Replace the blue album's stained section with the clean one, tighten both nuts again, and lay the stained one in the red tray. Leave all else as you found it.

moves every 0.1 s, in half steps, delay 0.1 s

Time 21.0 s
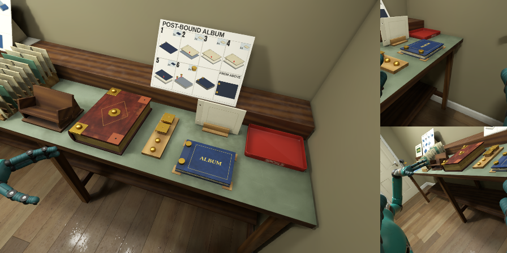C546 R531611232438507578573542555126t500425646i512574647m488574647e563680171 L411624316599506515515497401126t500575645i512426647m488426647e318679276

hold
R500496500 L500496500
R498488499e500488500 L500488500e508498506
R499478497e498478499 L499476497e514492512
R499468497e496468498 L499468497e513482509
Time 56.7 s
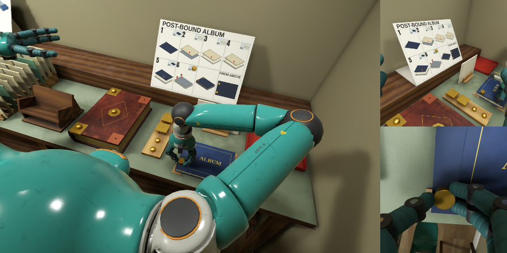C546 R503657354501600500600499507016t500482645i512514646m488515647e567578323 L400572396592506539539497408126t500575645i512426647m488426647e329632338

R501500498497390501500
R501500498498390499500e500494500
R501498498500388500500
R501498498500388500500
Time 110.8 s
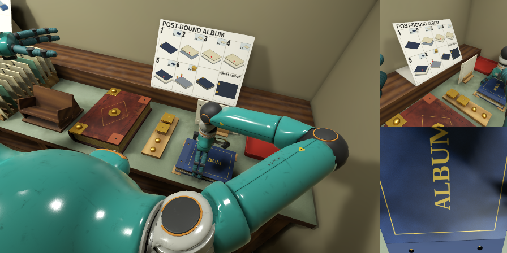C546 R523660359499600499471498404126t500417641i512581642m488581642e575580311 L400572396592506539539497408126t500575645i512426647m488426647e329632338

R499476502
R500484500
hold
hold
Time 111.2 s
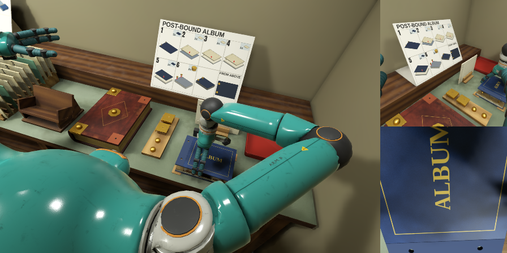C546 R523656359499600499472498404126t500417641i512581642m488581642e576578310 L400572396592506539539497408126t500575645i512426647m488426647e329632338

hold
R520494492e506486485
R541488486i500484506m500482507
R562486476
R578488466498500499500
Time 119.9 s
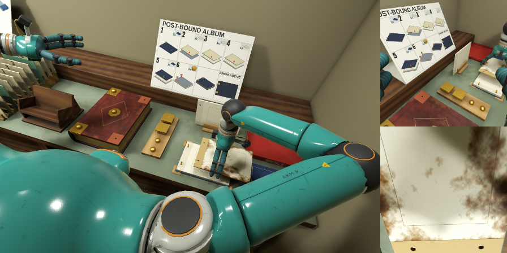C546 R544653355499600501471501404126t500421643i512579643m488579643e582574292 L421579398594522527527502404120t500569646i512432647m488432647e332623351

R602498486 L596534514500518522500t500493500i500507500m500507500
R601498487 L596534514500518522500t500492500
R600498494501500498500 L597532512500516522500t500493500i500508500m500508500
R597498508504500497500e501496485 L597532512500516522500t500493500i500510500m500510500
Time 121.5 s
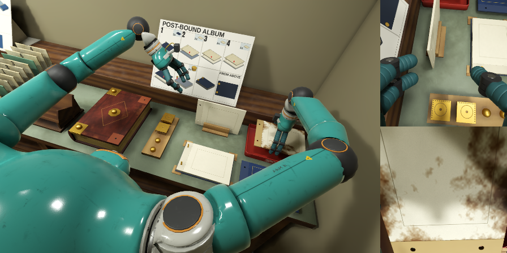C546 R601652385505599514471515405126t500421643i512579643m488579643e578582306 L502610409564575484475501403058t500539646i512464647m488464647e406596385

L566554512502504505500t500495500
L548546512t500493499i500506499m500506499
L532534508t500486497i500511498m500511498
L516518504t500499500i500501500m500501500
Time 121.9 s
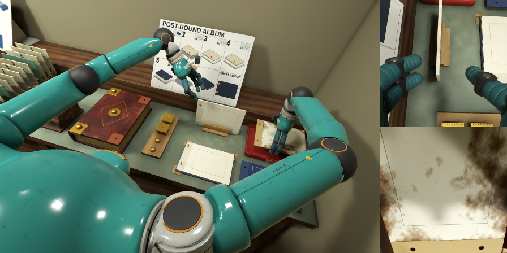C546 R601652386506599514471515405126t500422643i512578643m488579643e578582306 L517621411559579482471500404047t500533646i512469647m488469647e424593379

Li500498500m500498500
L499500502i500495501m500495501
hold
hold
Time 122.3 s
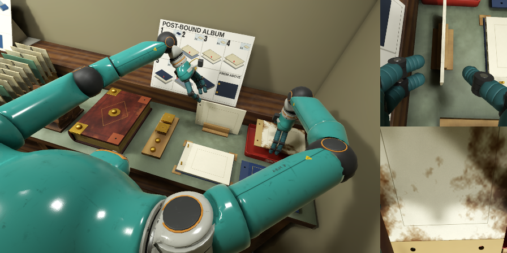C546 R601652386506599514471515405126t500422643i512578643m488579643e578582306 L519623412559579482471500404043t500531646i512470646m488470646e426594378

hold
R501514498
R499526497
R499532497
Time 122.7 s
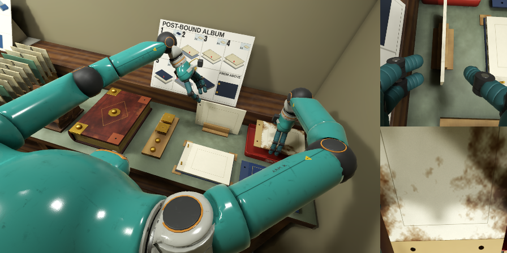C546 R601654385506599514471515405126t500422643i512578643m488579643e579582306 L519623412559579482471500404045t500532646i512469647m488469647e426594378

R497528496501500498500
R498524495
R499516493t500514505i500489504m500489504
R498510495t500505502i500496502m500496502
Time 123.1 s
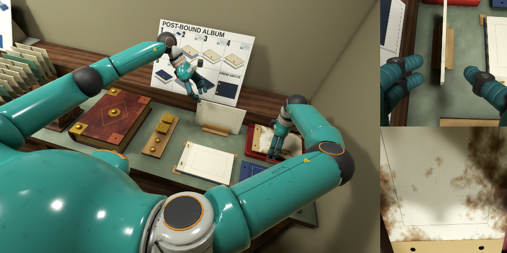C546 R600659385507599515471516406126t500422643i512578643m488579643e579585306 L519623412559579482471500404045t500532646i512469647m488469647e426594378

Rt500499500i500501500m500501500
Rt500498499i500502499m500502499
Ri500502499m500502499
Rt500496497
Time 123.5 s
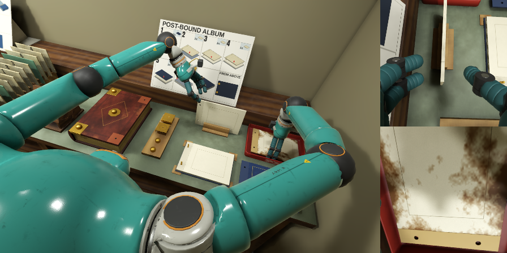C546 R600660384507599514471516406126t500420643i512580643m488580643e579585305 L519623412559579482471500404045t500532646i512469647m488469647e426594378

Ri500501500m500501500
Rt500497498
Ri500501500m500501500
Ri500501499m500501499
hold
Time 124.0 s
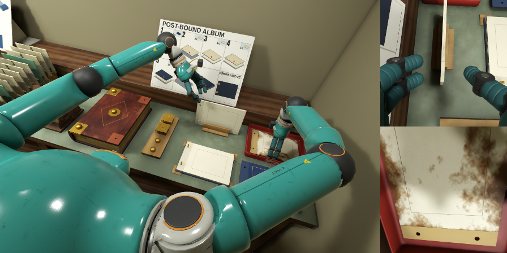C546 R600660384507599514471516406126t500416640i512582642m488582642e579585305 L519623412559579482471500404045t500532646i512469647m488469647e426594378

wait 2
R501482498 L511514497t500499500i500501500m500501500
R501462498i500501500 L522528493t500496500i500504500m500504500
R499448493 L528536490t500493498i500505499m500505499
R497444489 L527536492t500496500i500503500m500503500
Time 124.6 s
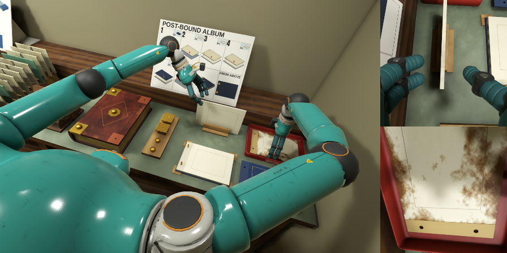C546 R600655384507599514471516406126t500416640i512582641m488582641e579583304 L522627411559579482471500404042t500530646i512471647m488471647e428595377

R495450488e502470483 L525532491t500495499i500504499m500504499
R497462489 L522528493t500490497i500508498m500508498
R498480495 L513516498t500498500i500502500m500502500
R499496497 Lt500503501i500499501m500499501
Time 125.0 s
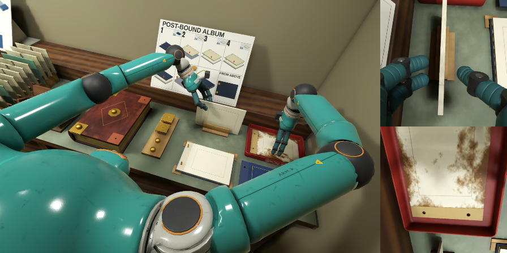C546 R600645381507599515471516406126t500416640i512583641m488582641e580577300 L527634409559579482471500404025t500520643i512478645m488478645e434596373

Lt500506502
Lt500498501i500503501m500503501
Li500505500m500505500
R500500500
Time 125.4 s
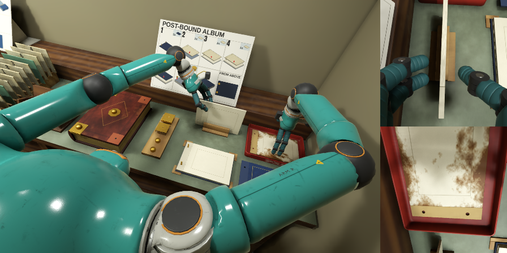C546 R599645381507599514471516406126t500416640i512583641m488582641e580577300 L527634410559579482471500404028t500523645i512478647m488478647e434596374

Lt500495500i500506500m500506500
Lt500495500i500505500m500505500
Lt500495500i500505500m500505500
Lt500495500i500505500m500505500
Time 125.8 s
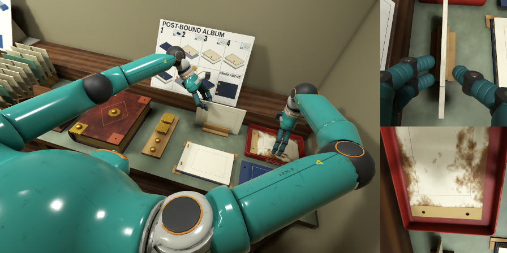C546 R599645381507599514471516406126t500416640i512583641m488582641e580577300 L527634410559579482471500404016t500517645i512484647m488484647e434596374

Lt500495500i500505500m500505500
Lt500495500i500505500m500505500
Lt500495500i500505500m500505500
Lt500495500i500505500m500505500
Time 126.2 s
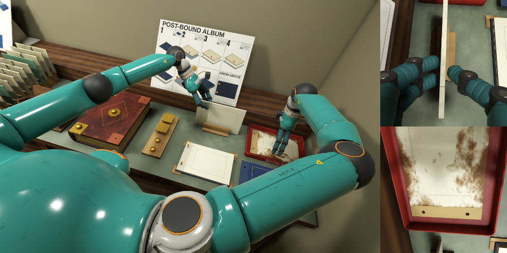C546 R599645381507599514471516406126t500416640i512583641m488582641e580577300 L527634410559579482471500404007t500512645i512488647m488488647e434596374

Lt500495500i500505500m500505500
Lt500499500i500501500m500501500
Lt500491495i500508496m500508496
Lt500481489i500515492m500515492
Lt500475484i500520489m500520489
Lt500476485i500519490m500519490
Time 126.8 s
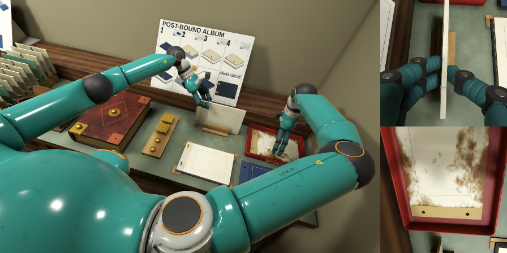C546 R599645381507599514471516406126t500416640i512583641m488582641e580577300 L527634410559579482472500404000t500508645i512492646m488492646e434596374

L501496498t500476486
L501482498
L500464500
L500452500
L498450499
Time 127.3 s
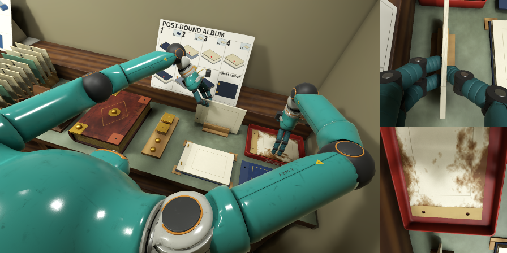C546 R599645381507599514471516406126t500416640i512583641m488582641e580577300 L527630410559579483471500404000t500508645i512492646m488492646e435594374

L495454497493496501500
R498498499t500498499i500502499m500502499 L495460493487492500500
R486484493504494502500 L491478486476486499500
R473464483508488502500t500495497i500505497m500505497 L488492480465480498500
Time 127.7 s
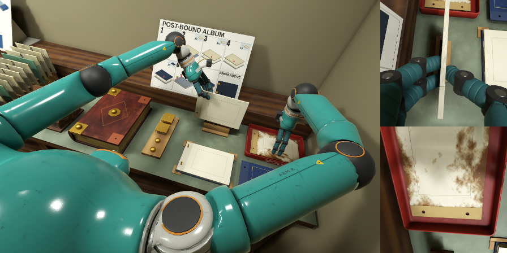C546 R599645381507599514471516406126t500416640i512583641m488583641e580577300 L526620409560578481474495403000t500508644i512492646m488492646e435589374

R457444475513482500500i500504497 L483502477461476498500
R443430470517476502500m500504497 L483502476461474498500
R431428473519472503500t500496497i500505496m500505496 L483502476461474498500e464548513
R421432479521470502500t500498498i500503498m500503498 L486502475461476498500e467550507
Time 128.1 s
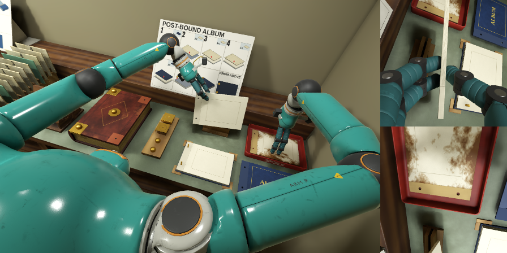C546 R590634376504597524484524404126t500411637i512587639m488587638e583572288 L523619404565570471491470405000t500508644i512492646m488492646e427596378

R411442489521468502500t500495496i500506496m500506496 L485502476461476498500e464548508
R406452498521468504500i500503498m500503498 L483502476460476499500
R401460512521468504500t500494495i500506496m500506496 L483500476460476499500
R400468518521468502500t500497498i500503498m500503498 L485502476461476498500
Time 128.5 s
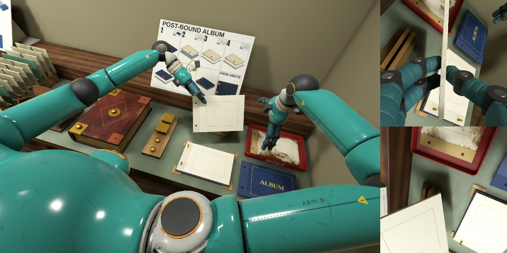C546 R572621374495592539505539408126t500407634i512592635m488592635e583567277 L520620399571560464507443418000t500508644i512492646m488492646e419606379

R400478522521468502500t500496496i500505497m500505497 L487504477463476497500
R409480523519472503500t500496496i500504497m500505497 L486500479465480498500
R430486518514478503500t500497497 L489500483472484497500
R451488513511484501500 L492500489480490499500
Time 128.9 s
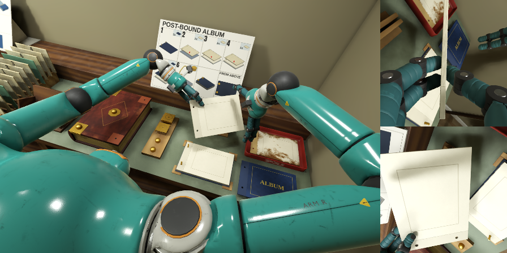C546 R550615378484585550524553419126t500403630i512597632m488597632e583567278 L517620394578549462518423439000t500508644i512492646m488492646e411616379

R475496505506492501500e500494504 L498500495491494500500
R493498501i500502499
hold
R502502501 L500502500498502499500
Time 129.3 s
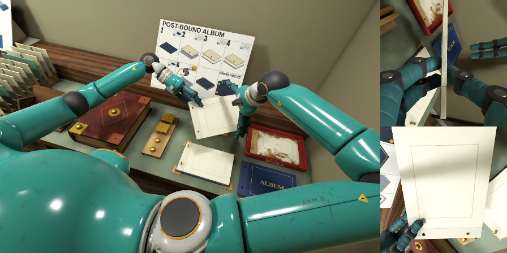C546 R544614380480582554530557424126t500401628i512598632m488599631e583566279 L517619392581546463521418446000t500508645i512492646m488492646e409618378

hold
hold
R490518506501500503500t500503503i500496502m500496502
R477538513499500506500i500498502m500497502
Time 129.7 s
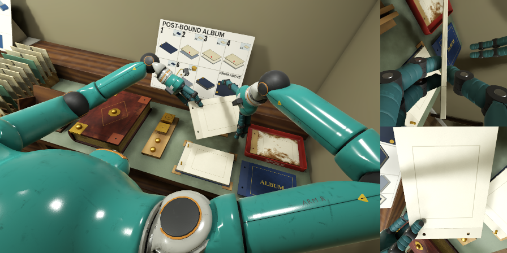C546 R544614380480582553530557423126t500401628i512599631m488599631e583566279 L517620392581545462521418447000t500508645i512492646m488492646e409618378

R467554519499500506500t500504503i500497502m500497502
R465558524501502507500t500506505i500495503m500495503 L500500500
R470550523t500506505i500496502
R480536517i500496502m500495503
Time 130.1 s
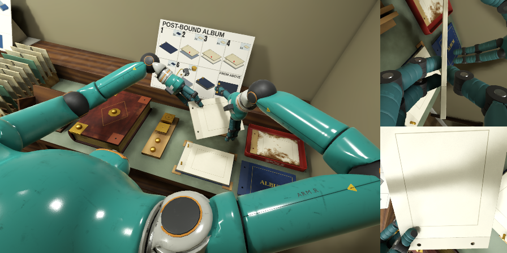C546 R537624384476581553527558423126t500405632i512596633m488595633e583570285 L517620392581545462521418447000t500508645i512492646m488492646e409618378

R490518511i500496502m500497502
Rt500503501i500499500m500499500
Rt500501500i500497502m500499501
Rt500505503i500496503m500495503
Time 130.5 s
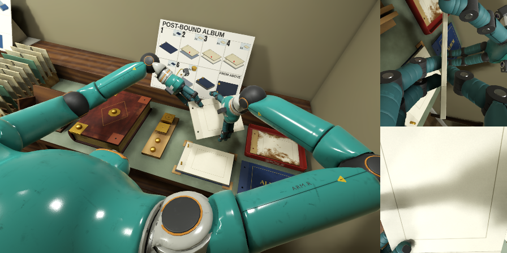C546 R535629386476581554526558423126t500411636i512591636m488590636e582572289 L517620392581545462521418447000t500508645i512492646m488492646e409618378

Rt500509507i500488508m500489508
Ri500488508m500488508
Rt500510506i500488507m500489507
Rt500508503i500494503m500494503
Ri500497501
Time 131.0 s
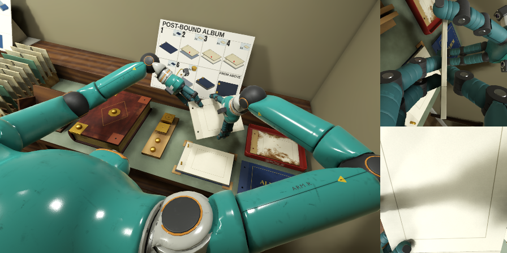C546 R535629386476581554526558423126t500419642i512580643m488580643e583572289 L517620392581545462521418447000t500508645i512492646m488492646e409618378

Rt500514505i500491503m500490503
Rt500520507i500485505m500484505
hold
Rt500520507i500485506m500484506
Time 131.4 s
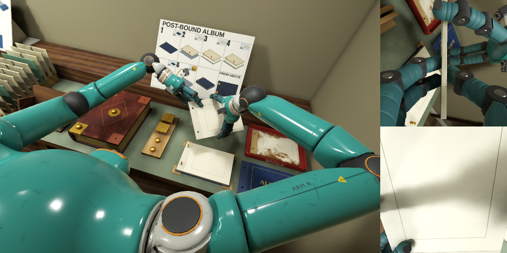C546 R535629386476581554526558423126t500421643i512579643m488579643e582572289 L517620392581545462521418447000t500508645i512492646m488492646e409618378

Ri500486505
Rt500521507
hold
Lt500482491i500515493m500514494
Lt500494497i500505498m500505498
Lt500501500i500499500m500499500
Lt500502500i500498500m500498500
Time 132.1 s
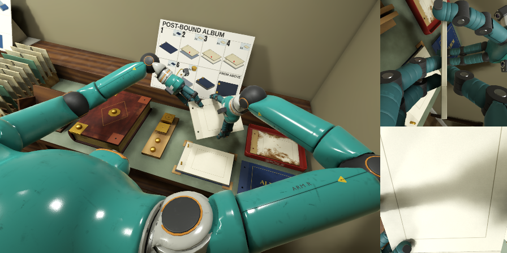C546 R535629386476581554526559423126t500421643i512579643m488579643e583572289 L517620392581545462521418447000t500509645i512492646m488492646e409618378

Lt500503500i500497500m500497500
Lt500504500i500496500m500496500
R500500500 Lt500506500i500495500m500494500
hold
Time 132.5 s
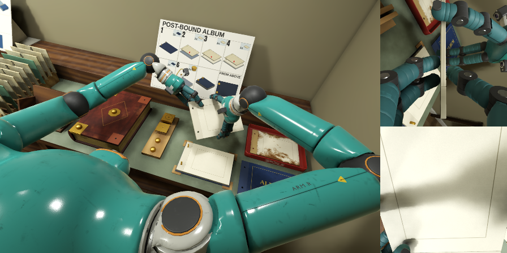C546 R535629386476581554526558423126t500421643i512579643m488579643e583572289 L517620392581545462520418447010t500514645i512487647m488487646e409619378

hold
hold
Lt500504500i500495500m500495500
L495498502t500508500i500492500m500492500
L488494505t500504500i500496500m500496500
